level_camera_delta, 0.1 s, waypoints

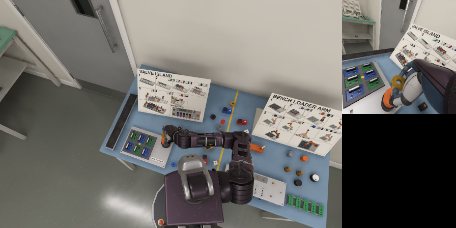R -73 1095 363, -40 91 -9, -23 0 97, 19, tips 14 17 91, 14 60 92, 5 37 56, -8 34 50, -18 34 45. Base. Camera 2076, -3 91 41, 100 3 0

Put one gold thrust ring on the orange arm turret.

R500500500500501501497t500501499i501496499m500500500r500500499l500501499 B500500500
